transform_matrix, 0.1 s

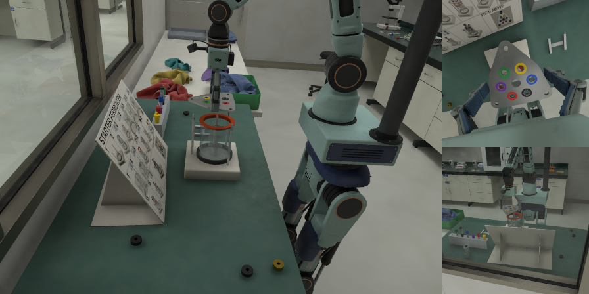R 405 -75 231, 0 0 -100, 1 -100 0, 132. Base. Camera 451 933 642, -7 -86 -50, -100 4 8
matrix: 1.000 0.007 0.003 0.405 0.007 -1.000 -0.004 -0.075 0.003 0.005 -1.000 0.231; gripper: 0.132
base: 0.000 0.000 0.000

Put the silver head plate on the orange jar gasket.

matrix: 1.000 0.008 0.000 0.402 0.008 -1.000 0.001 -0.054 0.000 -0.001 -1.000 0.221; gripper: 0.118
